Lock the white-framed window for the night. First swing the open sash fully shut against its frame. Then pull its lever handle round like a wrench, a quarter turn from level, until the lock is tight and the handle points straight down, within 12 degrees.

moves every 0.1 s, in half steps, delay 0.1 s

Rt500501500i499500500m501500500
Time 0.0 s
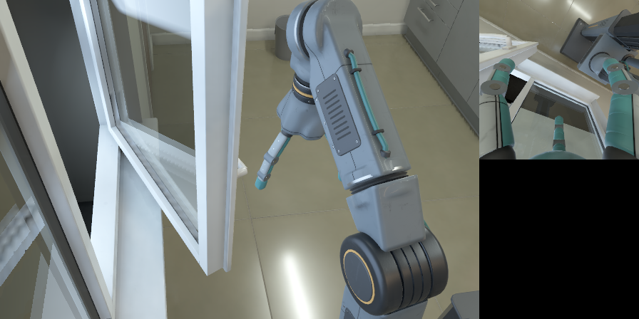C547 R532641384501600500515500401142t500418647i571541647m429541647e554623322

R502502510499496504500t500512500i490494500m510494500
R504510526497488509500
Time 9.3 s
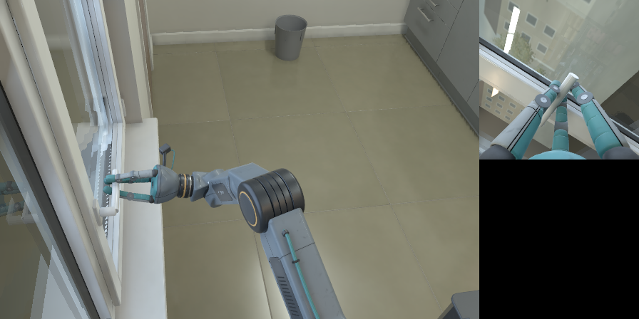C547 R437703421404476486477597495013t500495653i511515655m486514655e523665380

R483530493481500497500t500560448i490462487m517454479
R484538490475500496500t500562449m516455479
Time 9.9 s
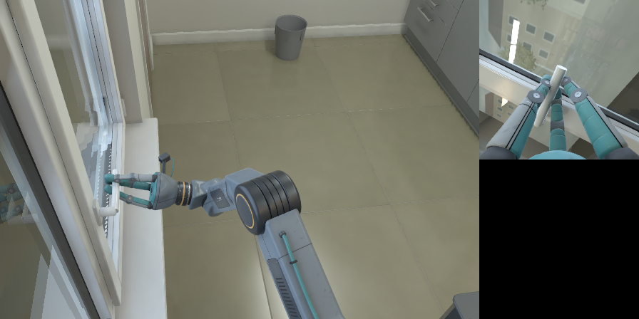C547 R436707420404475490477595480015t500477657i514495653m491499653e521667380

Rt500578445i486486491
Rt500578447i489490493m511469483
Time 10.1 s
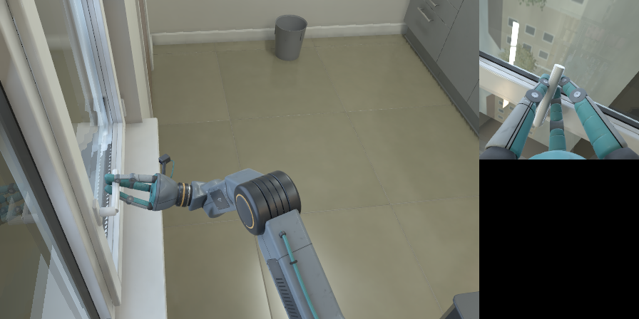C547 R436708420404475491477595479016t500475657i513494652m491498652e521667380

Rt500579446i486490493m510470484
R487524494495498495500i490494495m509471485
R487530492487496494500t500578448i488494494m508472486
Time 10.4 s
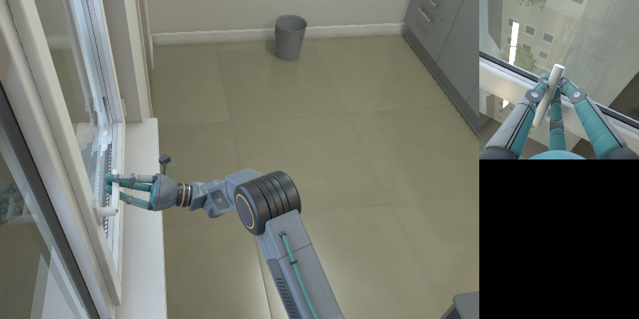C547 R436708420404475491477595479015t500474657i511494652m491497652e521667380

R486536490478496491500t500578447i493497497m507473487
R488546486466496489500i491496496m506474488
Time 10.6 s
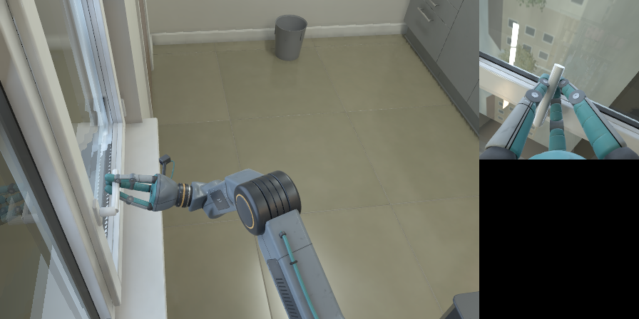C547 R436708420404475492477595478013t500474657i508495652m491498652e521666380

R487550480457496487500t500578448i497500499m505475489
R488554476451496488500i499502500m504476490
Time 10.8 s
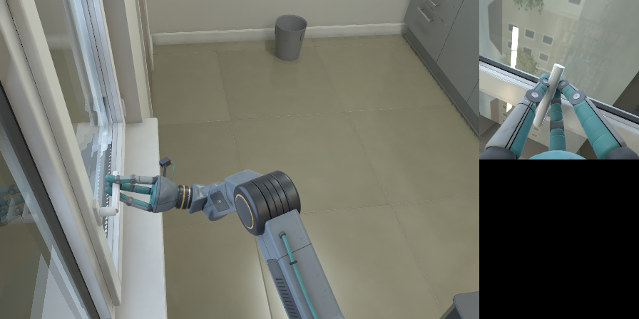C547 R436709420403475493478593471012t500475657i507496651m491498652e520666380

R487554472449494486500i500504501m503477491
R489552467449494484500t500577449i501505501m502478492
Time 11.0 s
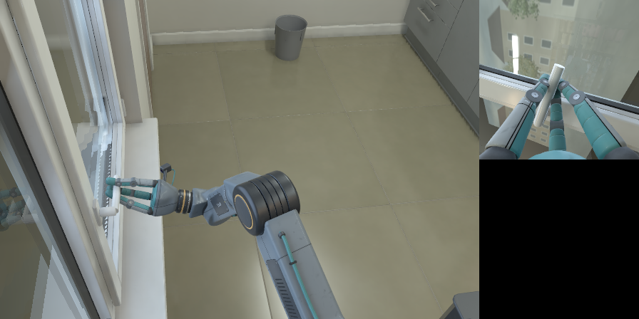C547 R436711419403476496480589459011t500475657i506497651m491498652e520666379

R490550463450490482500i503508502m501479493
R491550459450488480500i506511503m500480494
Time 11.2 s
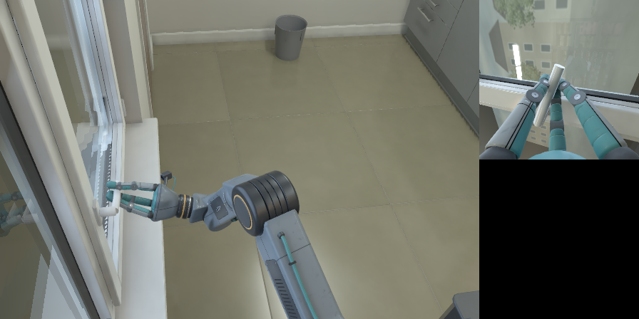C547 R436714418402478499482583447011t500475657i506500652m491499653e520666379

R495548456450486478500t500576451i506510503m499481494
R497544454452486478500t500577450m499482494
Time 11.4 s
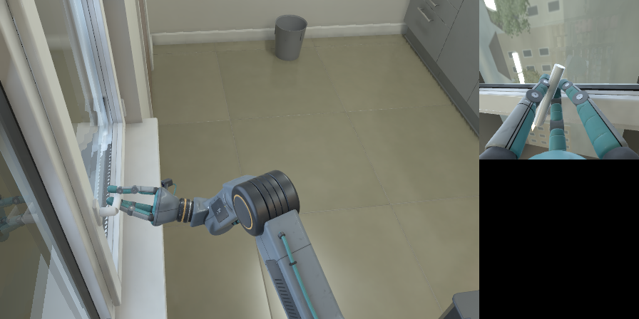C547 R437717416402482500486576436014t500475657i508505653m490499653e520664378

R498540452452486479500t500576450m499483495
R501536447450484480500t500576451m498484495
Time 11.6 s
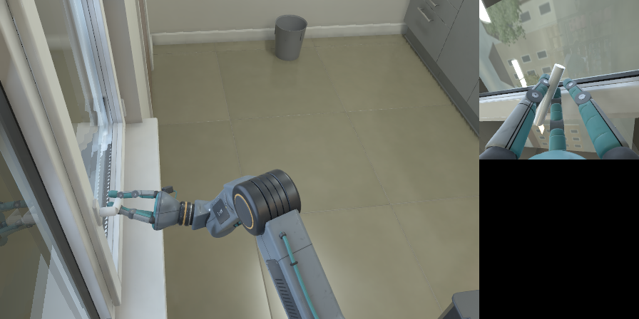C547 R437719415401487500491567426018t500474657i512511655m490499653e520663377

R503532445450484482500t500576450m497485496
R503528443450484482500m497486497
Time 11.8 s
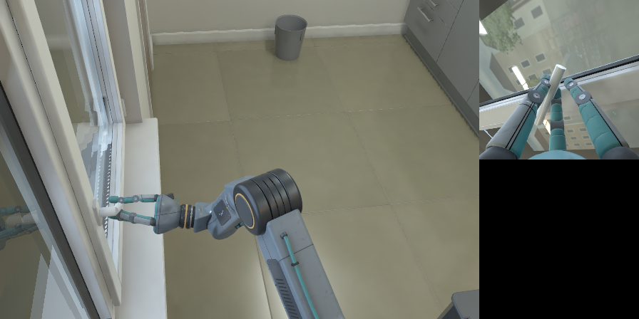C547 R438721412400491499496557418018t500476657i512512655m489500653e521662376

R504524440453484483500t500574451m495487498
R504518440451482486500t500573450m495489498
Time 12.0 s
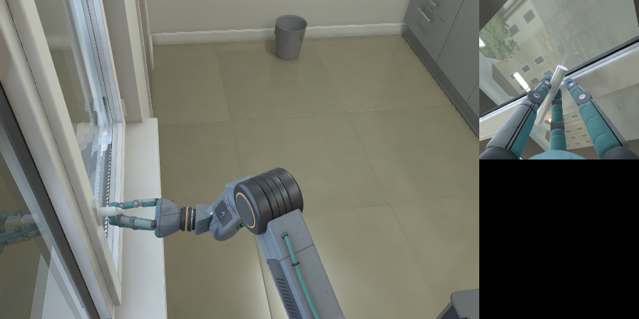C547 R438723410400495496501545411017t500478657i512512655m488501654e521660375

R502514441453482487500t500572451
R501510445458484489500t500571452m495489498
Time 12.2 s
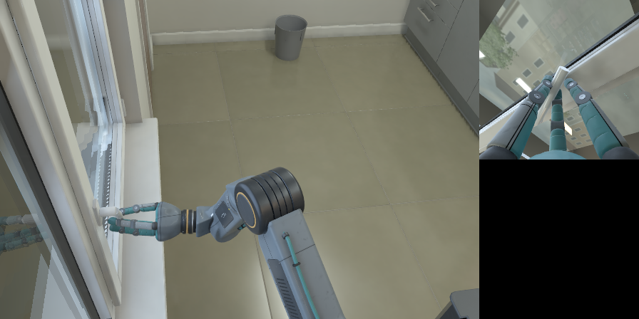C547 R439724407400498494505532406017t500480656i512512655m487503654e522659374

R500506449466486491500t500570451m494489499
R499504456474488492500t500568452m495489499
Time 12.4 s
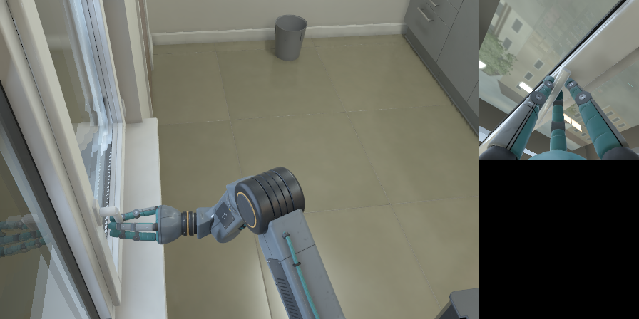C547 R439725404400499490510520402016t500483656i512512655m487505654e522659374

R497502460481490495500t500567453m495489499
R498500464485492494500t500566452m495488499
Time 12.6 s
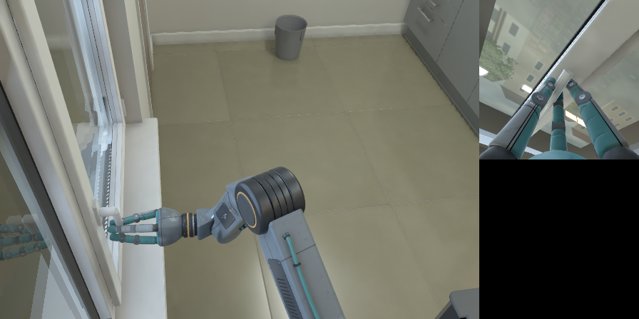C547 R439726403401500488512512401016t500486655i512512655m485507655e522658374

R498500466487494496500
R496500466489494498500t500564453
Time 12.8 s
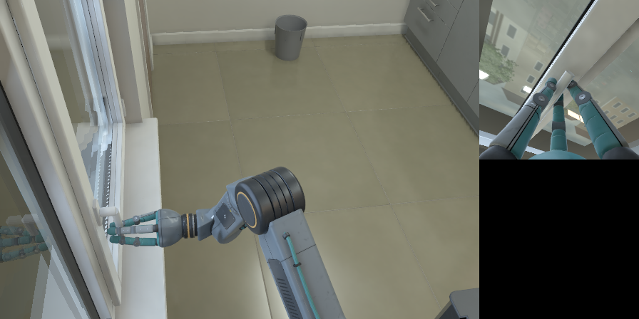C547 R439726402401500486514507401016t500487655i512512655m484508656e522658374

R497498468489496498500t500564452m497487498
R497498470489496498500i501500500m497487498
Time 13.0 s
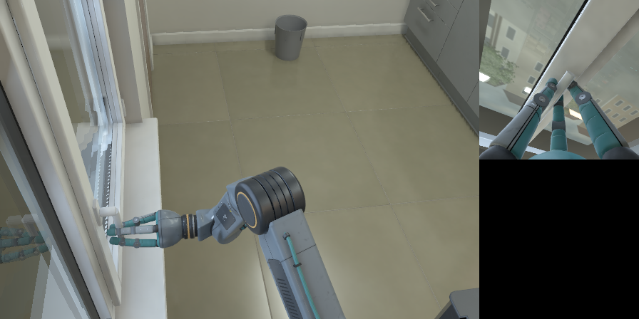C547 R440726401401501486514504401017t500488655i512512655m482509656e522658373

R497498470491496497500
Rt500564451m499486497
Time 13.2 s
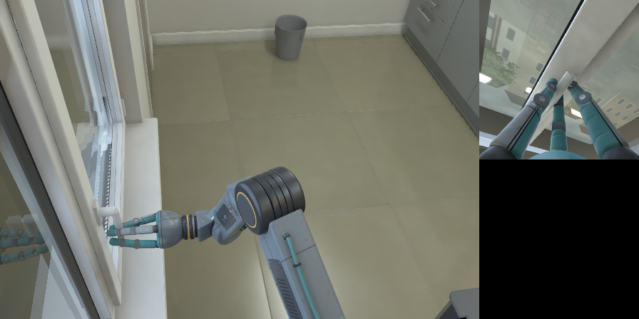C547 R440726400401500486514501401016t500488655i512513655m483509656e522658373

hold
hold
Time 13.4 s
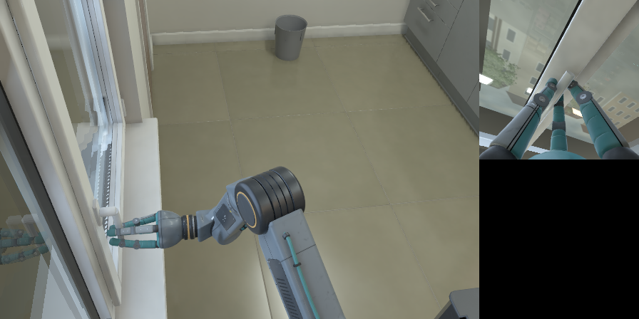C547 R440726400401500485515499401016t500488655i513512655m483509656e522658373

Rt500537483i503501501m498501501
Rt500512496i518509502m484510502
Rt500481503i538519499m464521499
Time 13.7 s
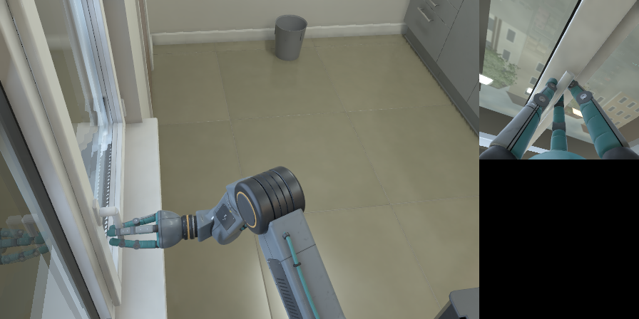C547 R440726400401500485515499401017t500487655i513513656m484509655e522658373

Rt500449498i550525492m452527492
Rt500442492i539519491
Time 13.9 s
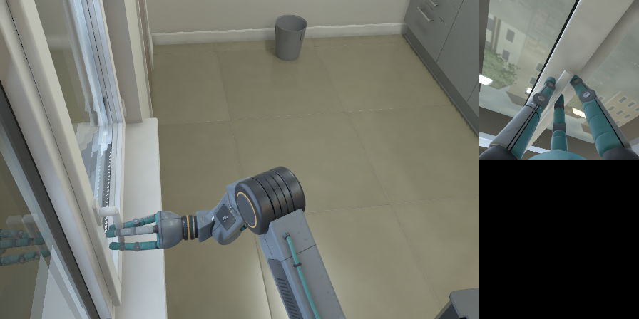C547 R440726399401501485515499401042t500480656i527519657m471517657e522658373

Rt500453490i528514491m473515491
Rt500473491i514507494
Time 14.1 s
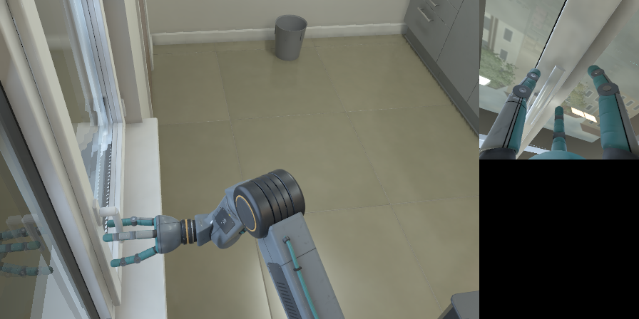C547 R439726396401501484516499401093t500456657i551531654m448530654e521657372

R502498502m493504497
Rt500496498
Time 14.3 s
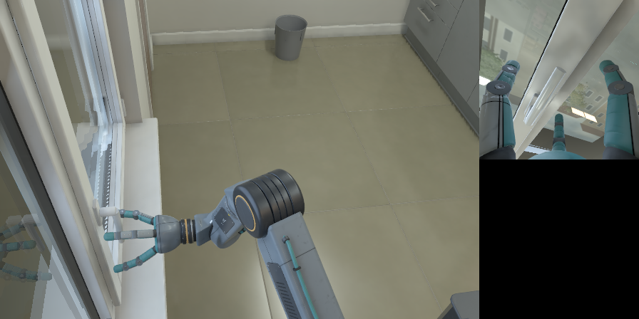C547 R439726397401501484516499401141t500422649i568540648m432539648e521658373

R511498502
R529498501
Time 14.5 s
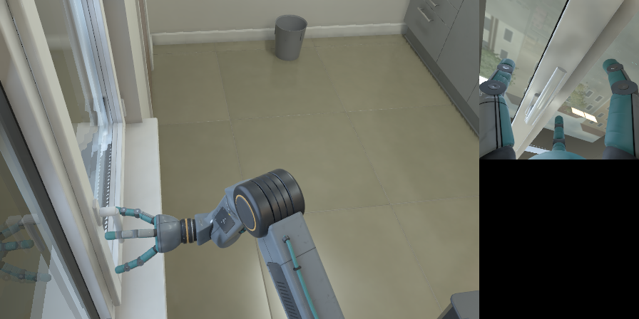C547 R439726397401501484516499401142t500418647i570541647m430540647e521658373

R557500513
R585498527
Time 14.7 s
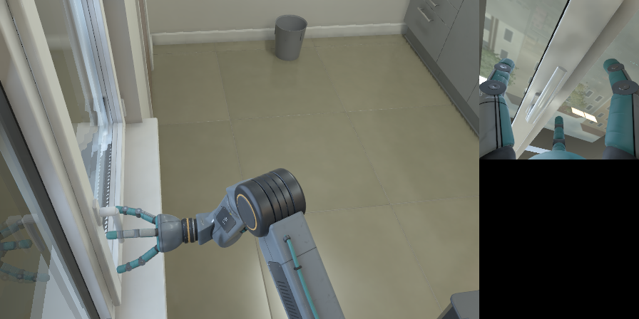C547 R441726397401501484516499401142t500418647i571541647m429541647e522657373

R602498544
R606498556
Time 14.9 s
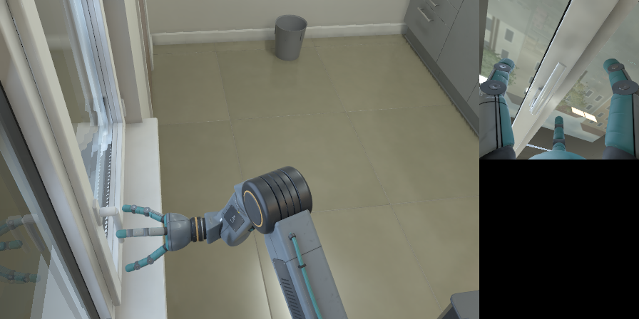C547 R445726398401501484516499401142t500418647i571541647m429541647e526657375

R597498557
R578500554
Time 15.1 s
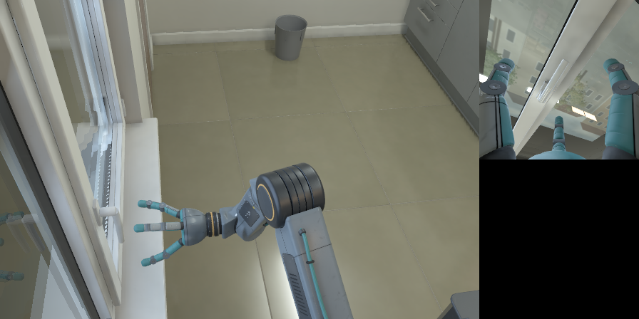C547 R456726403401501484516499401142t500418647i571541647m429541647e532657377

R553498542
R528500524
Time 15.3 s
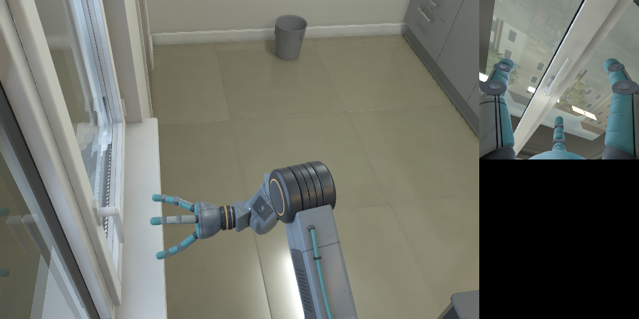C547 R464726408401501484516499401142t500418647i571541647m429541647e538658380

hold
hold
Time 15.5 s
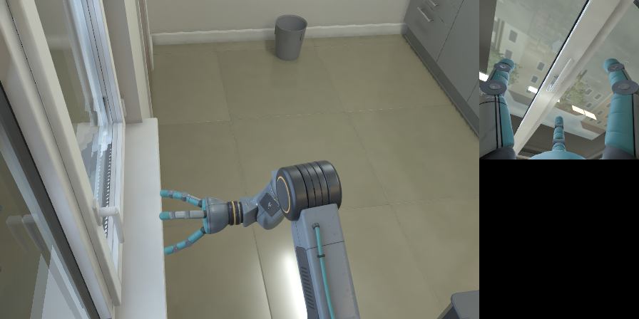C547 R467726411401501484516499401142t500418647i571541647m429541647e540659381

R500498498
hold
